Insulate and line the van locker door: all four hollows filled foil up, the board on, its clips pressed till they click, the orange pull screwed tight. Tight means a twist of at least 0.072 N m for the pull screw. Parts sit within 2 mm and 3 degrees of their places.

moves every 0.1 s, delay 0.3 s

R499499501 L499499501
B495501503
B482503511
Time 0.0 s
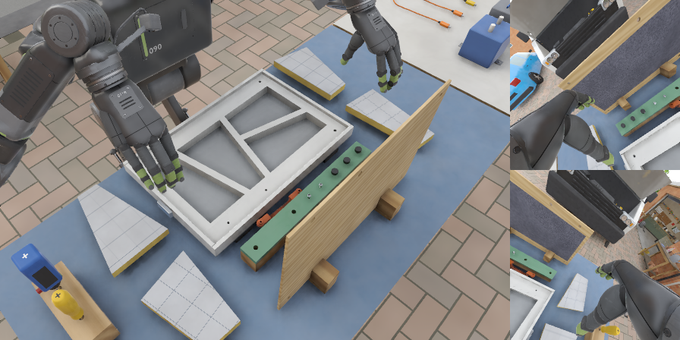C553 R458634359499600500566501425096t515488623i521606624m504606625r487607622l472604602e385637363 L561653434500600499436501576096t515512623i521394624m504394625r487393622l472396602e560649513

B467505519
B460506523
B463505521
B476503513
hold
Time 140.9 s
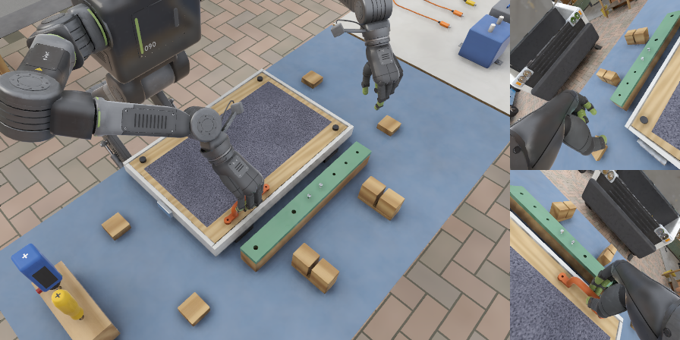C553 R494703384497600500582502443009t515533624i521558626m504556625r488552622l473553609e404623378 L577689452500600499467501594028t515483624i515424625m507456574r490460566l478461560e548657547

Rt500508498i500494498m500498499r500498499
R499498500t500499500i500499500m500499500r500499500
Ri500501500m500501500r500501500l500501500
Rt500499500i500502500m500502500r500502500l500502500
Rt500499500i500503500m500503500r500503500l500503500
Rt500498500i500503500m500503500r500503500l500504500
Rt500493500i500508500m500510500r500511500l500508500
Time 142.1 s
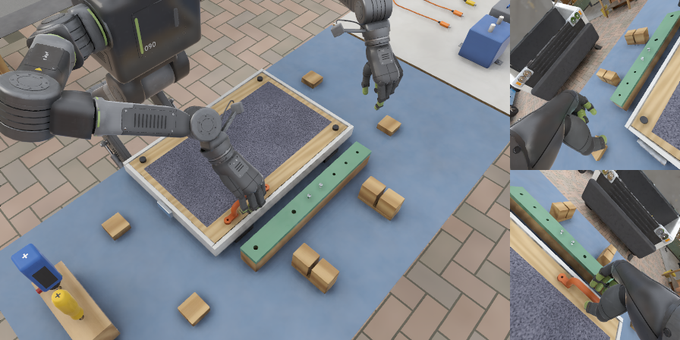C553 R494703384497600500582502443033t515522625i521571626m504570625r488569622l472570610e404623378 L577689452500600499467501594028t515483624i515424625m507456574r490460566l478461560e548657547

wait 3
R498499501
hold
hold
R499498500
R499497500
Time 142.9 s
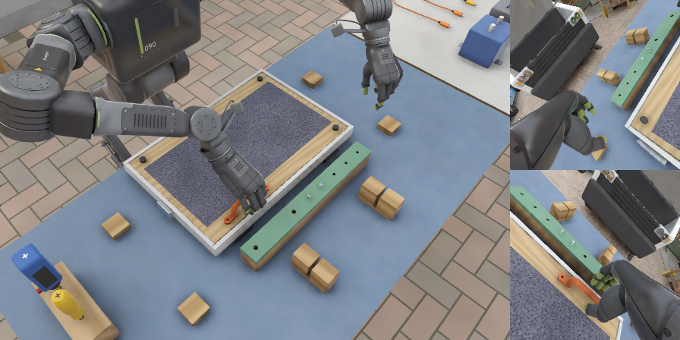C553 R494703384497600500582502443034t515522625i521572626m504571625r488572622l473574610e404623378 L577689452500600499467501594028t515483624i515424625m507456574r490460566l478461560e548657547

R499494500
R499490501
R502484502
R507480503499501501500
R519482503496503502500
R536490504494504504500
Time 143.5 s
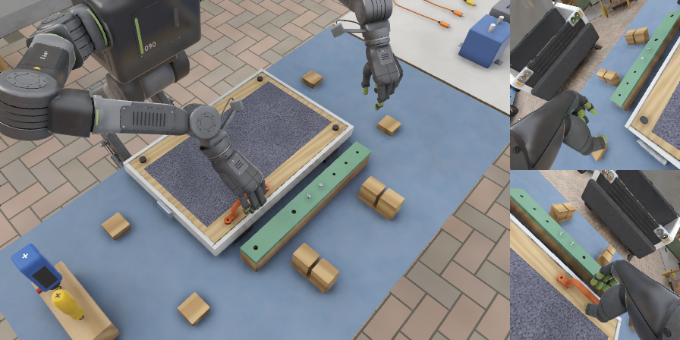C553 R494699384498600500582502443034t515522625i521572626m504571625r488572622l473574610e403621378 L577689452500600499467501594028t515483624i515424625m507456574r490460566l478461560e548657547

R548497505492506505500
R552501505491507506500
R550501506491506506500
R545501507492506505500e553519531
R535501506493505504500e542520527
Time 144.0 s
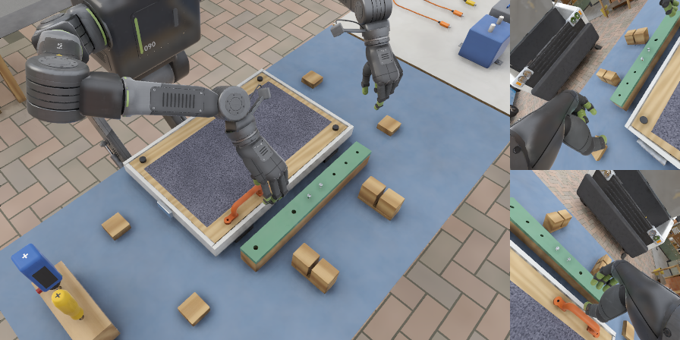C553 R511694385490599491578502437034t515522625i521572626m504571625r488572622l473574610e427619388 L577689452500600499467501594028t515483624i515424625m507456574r490460566l478461560e548657547

R523502504495503503500
R512502502497502501500
hold
hold
hold
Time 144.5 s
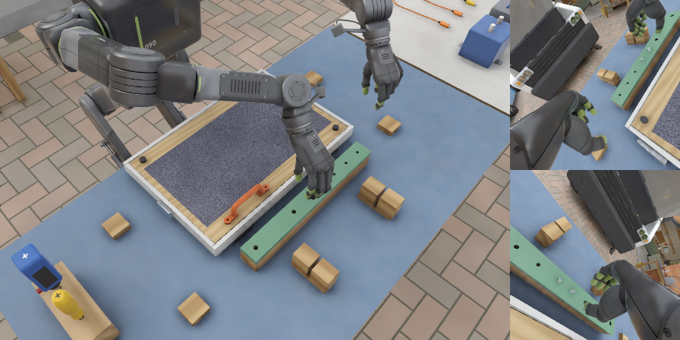C553 R531696388480596481571501430034t515522625i521572626m504571625r488572622l473574610e447626400 L577689452500600499467501594028t515483624i515424625m507456574r490460566l478461560e548656547

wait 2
Rt500499500i500501500
R499499500t499492501i499510501m500491494r500494498l500499499
Rt499480501i497522501m500480479r501481486l502485495
Rt500472499i495527498m501474461r502470466l506470481
Rt500474497i495522496m502483458r502476454l506469464
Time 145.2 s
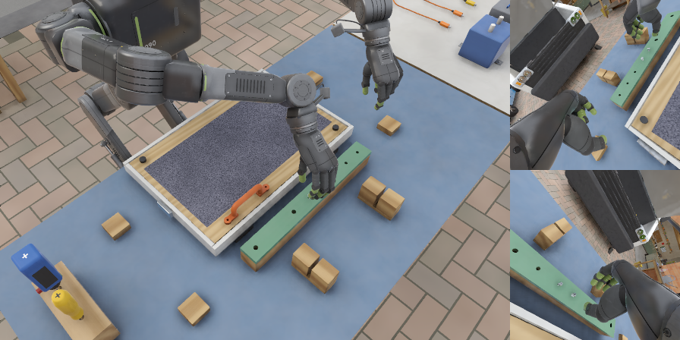C553 R531696388480596480571500430037t515520625i521575626m504569624r488571621l473574609e447626400 L577689452500600499467501594028t515483624i515424625m507456574r490460566l478461560e548656547

Rm501494473r501489464l501482459
Rm501499491l502495474
Ri500502500m500500497
Rr501500498l501500498
Rr501500498l501500498 Li500499500
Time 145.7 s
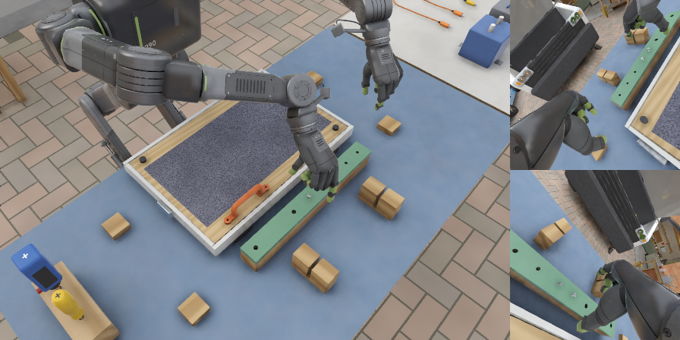C553 R531696388480596480571500430071t515488623i515605624m506543576r490539570l478538564e447626400 L577689452500600499467501594028t515483624i515424625m507456574r490460566l478461560e548656547

Rr500500498 Lt500504501i499495501
Lt500513502i499485502
Rr500501499l500500499 Lt500522500i500477499
Rr500501499 Lt501523498i501479497
Rl500501499 Lt501516497i501487497
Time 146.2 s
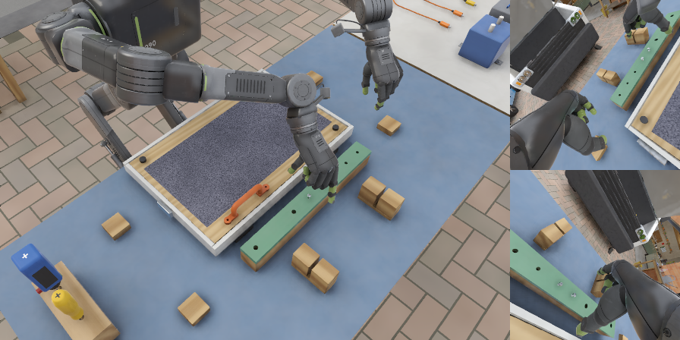C553 R531696388480596480571500430072t515488623i515606624m506543574r490539567l479538561e447626400 L577689452500600499467501594033t515486625i515420626m507456574r490460566l478461560e548656547

hold
Lt500503499i500498500
hold
Rt500503501i500499500
R499500500t500511502i500494502
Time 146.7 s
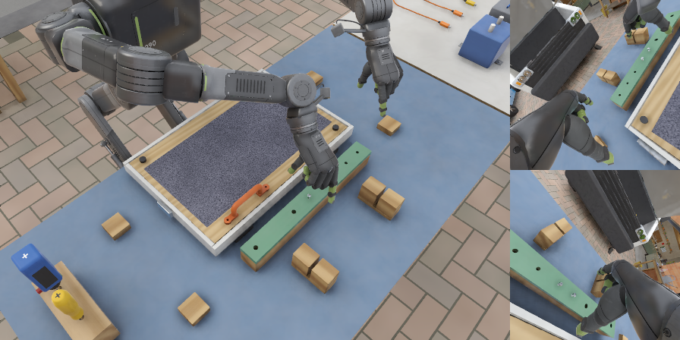C553 R531696388480596480571500430072t515488623i515606624m506543574r490540566l479539560e447626400 L577689452500600499467501594072t515512623i515395624m507456574r490460566l478461560e548656547

R499503500t500515501i500489501
R498507500t500513499i500485500
R498510500t500509494i500488496
R498511500t500510487i500489488
R499512500t501510484i501489483
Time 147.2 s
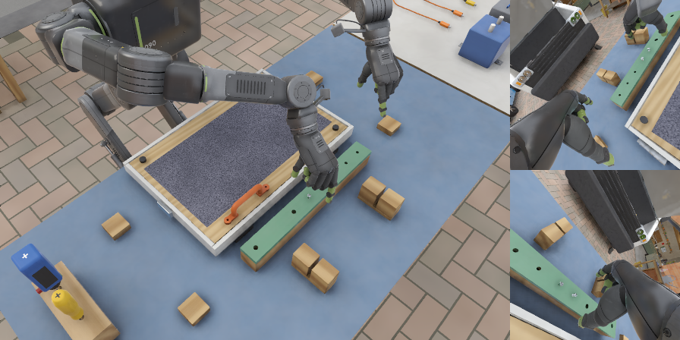C553 R531698388480596480571500430051t515502624i515593625m506543574r490540566l479539560e448627400 L577689452500600499467501594072t515512623i515394624m507456574r490460566l478461560e548656547

R499511500t501509488i501490487
R498509500t501511494i501490494
R498506500t501511498i501490499
R499504500t502511499
Rt500500499i500499499r500500499l500500499
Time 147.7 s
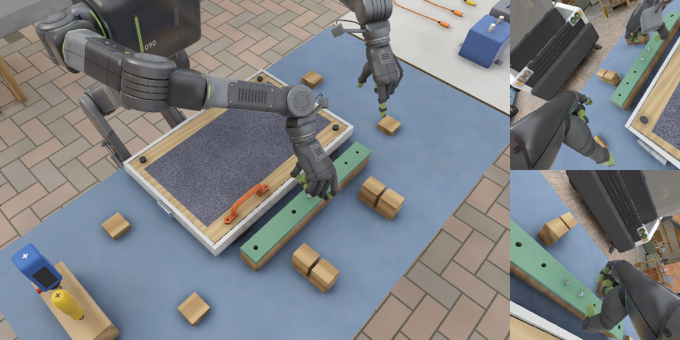C553 R531704388480596480571500430026t516518607i516574608m506543574r490540566l479539560e448631400 L577689452500600499467501594072t515512623i515394624m507456574r490460566l478461560e548656547

Rt499495500i500498500r499500500
R498499500t500499500i501496500r499500500
Ri500496501r500500501
Rt501504500
Rt501504500i500499500
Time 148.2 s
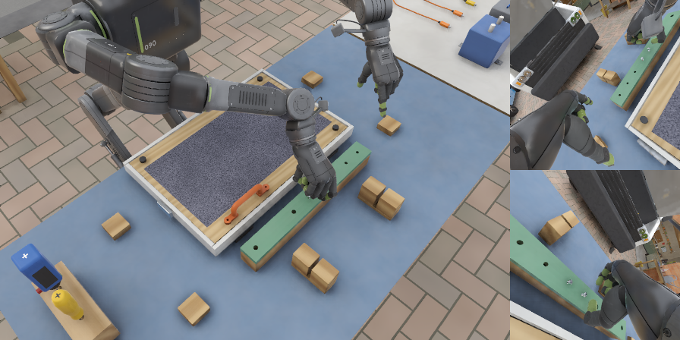C553 R532706388480596480571500430017t516523606i517567607m506543574r490540566l479539559e449631400 L577689452500600499467501594072t515512623i515394624m507456574r490460566l478461560e548656547

Rt500502500i501497499r500500499
Rt500505498i501493497m500500497r500500497l500500498
Rt500502500i499500500m500501500r500501500l500500501
R499500500i499502501r500500501l500500501
R498503500
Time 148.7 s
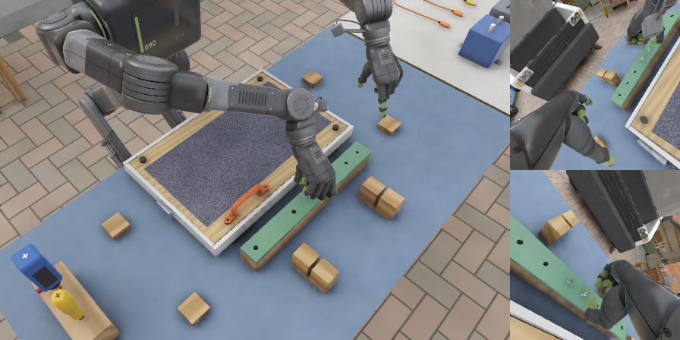C553 R531706388480596480571500430007t517529605i518561606m506543572r490540565l479539558e449631400 L577689452500600499467501594072t515512623i515394624m507456574r490460566l478461560e548656547

R498506500i500501500m500500501
R498508500
R498508500
R498507501
R498505501e500511497
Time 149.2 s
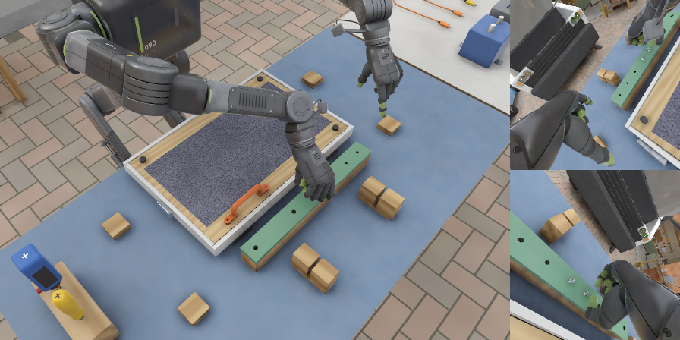C553 R531708388480596481571500430009t518530606i518564608m506544574r490540566l478539559e449633400 L577689452500600499467501594072t515512623i515394624m507456574r490460566l478461560e548656547

R498503500e500510497
R498501499e500507498
R499499500
R499500501
hold
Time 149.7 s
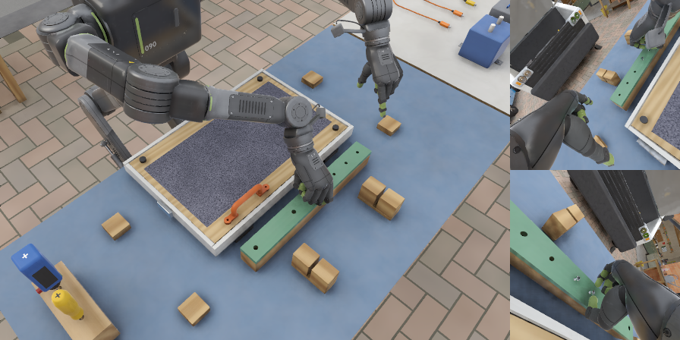C553 R531711388480596480571500430009t518530606i518564608m506544574r490540566l478539559e449636399 L577689452500600499467501594072t515512623i515394624m507456574r490460566l478461560e548657547

R499499500
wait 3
Rt500505500i500495500
hold
Ri501495500
Ri501495500
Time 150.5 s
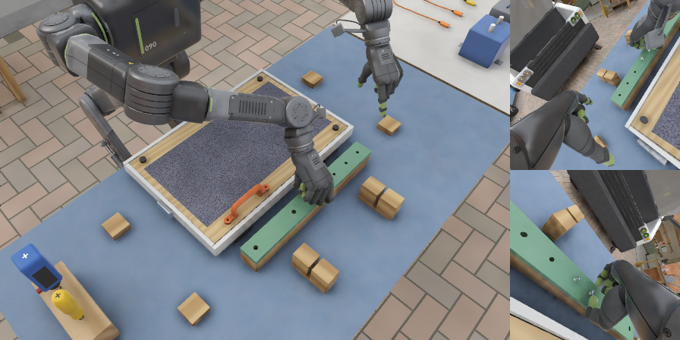C553 R531712388480596480571500430006t518532606i518562608m506544574r490540566l478539559e449637399 L577689452500600499467501594072t515512623i515394624m507456574r490460566l478461560e548657547

Rt500501500i501495500
Rt500502500i500495500
Rt500502500i500495500
Rt500499500i500499500
Rt500501498i500498498m500500499r500500499l501500499
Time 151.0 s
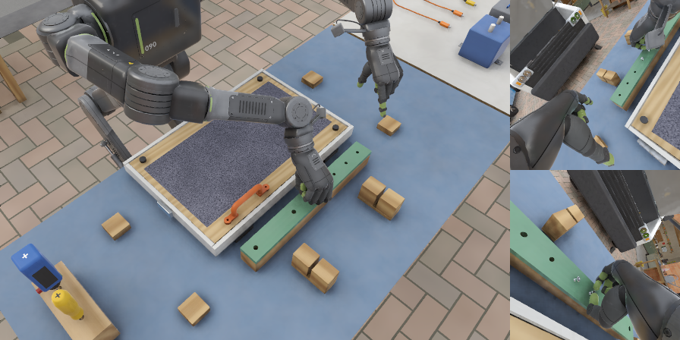C553 R531711388480596480571500430000t518535606i519555608m506544574r490540566l478539559e449637399 L577689452500600499467501594072t515512623i515394624m507456574r490460566l478461560e548657547

Rm500500497r500500497l501500497
Rt501503499i501496499
Rm500500497r500500497l500500497
Rm500500497r500500497
Rt500504498i500497498m500500497l500501498
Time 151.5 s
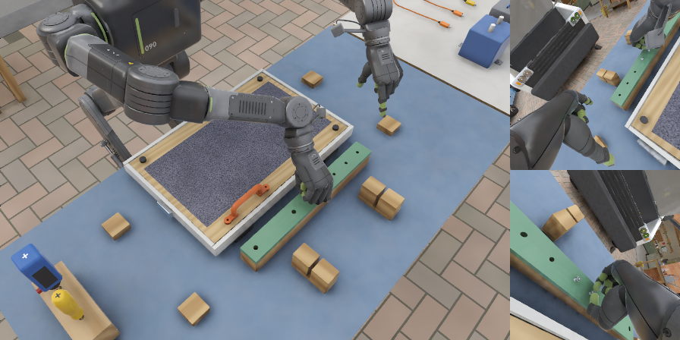C553 R531711388480596480571500430000t518535606i519554608m506544571r490540563l479539557e449637399 L577689452500600499467501594072t515512623i515394624m507456574r490460566l478461560e548657547

Rm500500497r500501498
Rl500501499
hold
Rr500501499
R499498500
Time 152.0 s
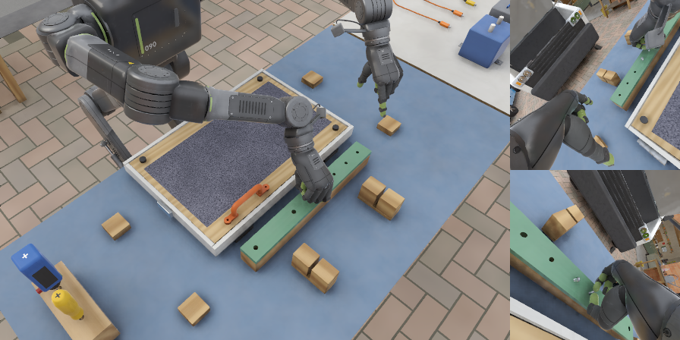C553 R531711388480596481571500430000t517535606i519554608m506544567r490541560l478540554e449637399 L577689452500600499467501594072t515512623i515394624m507456574r490460566l478461560e548657547

R499494500
R498490500
R498488500
R498485499
R498480498
R491480494
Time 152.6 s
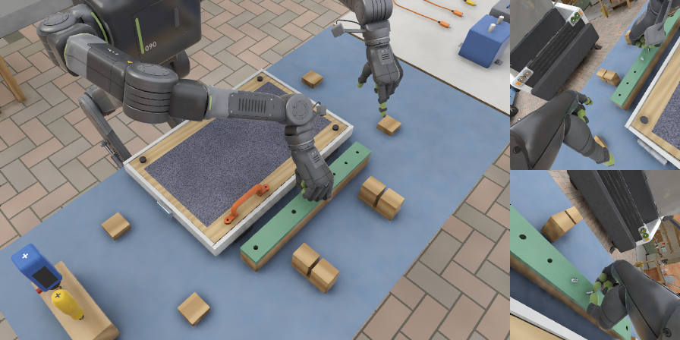C553 R531708388480596480571500430000t517535606i519554608m506544567r490542560l478540554e448635399 L577689452500600499467501594072t515512623i515394624m507456574r490460566l478461560e548657547

R476486487
R461492479
R450495474
R445496471
R443497468
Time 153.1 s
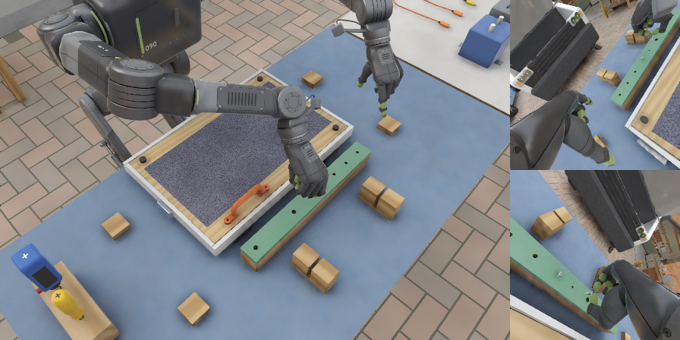C553 R522701382481596480571500430000t517535606i519554608m506544567r490542560l478540554e439628392 L577689452500600499467501594072t515512623i515394624m507456574r490460566l478461560e548657547

R444498472
R446499486
R452501500
R466506510
R481510511
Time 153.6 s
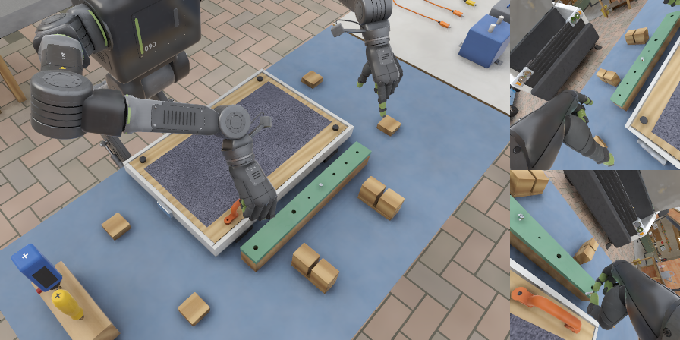C553 R490700369481596480571500430000t517535606i519554608m506544567r490542560l478540554e411624379 L577689452500600499467501594072t515512623i515394624m507456574r490460566l478461560e548657547

R492513507
R497512502
R499506500
hold
hold
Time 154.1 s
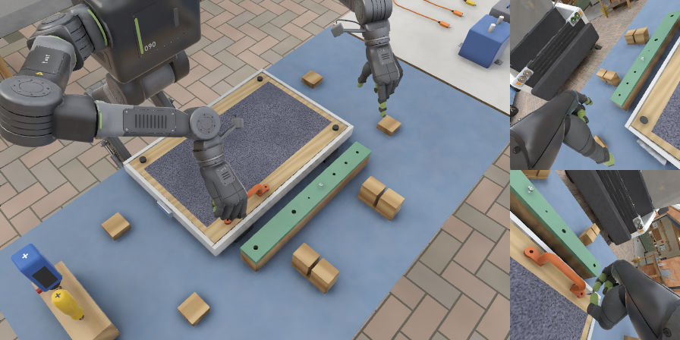C553 R482706372480596480571500430000t517535606i519554608m506544567r490542560l478540554e404626377 L577689452500600499467501594072t515512623i515394624m507456574r490460566l478461560e548657547

hold
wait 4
R499500501
R499502501
R499503501
R499502500
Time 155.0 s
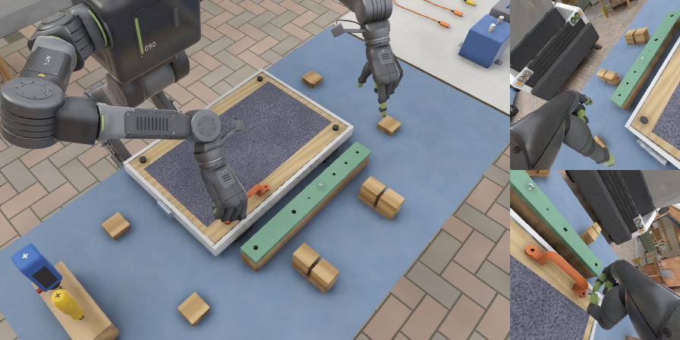C553 R483706373480596481571500430000t517535606i519554608m506544567r490542560l478540554e404627377 L577689452500600499467501594072t515512623i515394624m507456574r490460566l478461560e548657547

hold
R499500500
hold
hold
hold
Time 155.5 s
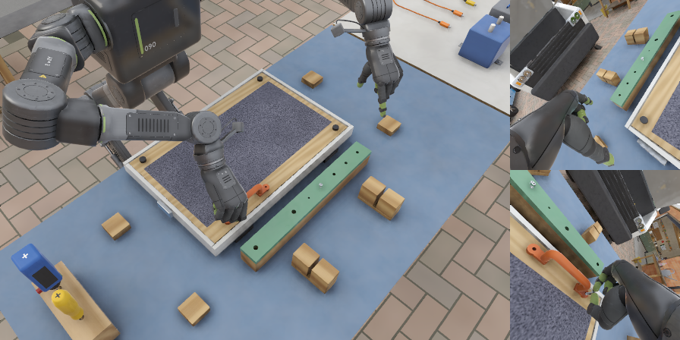C553 R482707373480596481571500430000t517535606i519554608m506544567r490542560l478540554e405627377 L577689452500600499467501594072t515512623i515394624m507456574r490460566l478461560e548657547

hold
R499500500
hold
R499500500
R499500500
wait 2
R499500501
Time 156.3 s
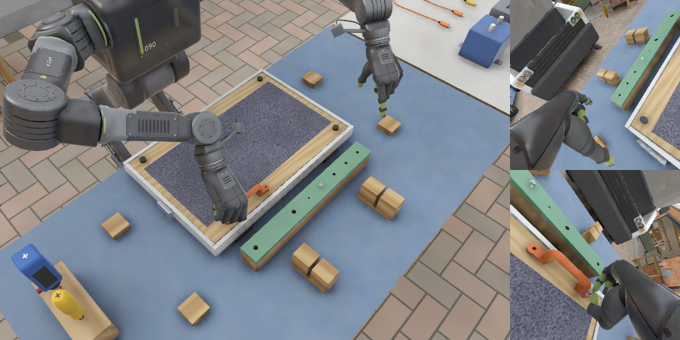C553 R483708372480596480571500430000t517535606i519554608m506544567r490542560l478540554e405628377 L577689452500600499467501594072t515512623i515394624m507456574r490460566l478461560e548657547

R500501501
R499502501
R499502500
R498503500
R498503500
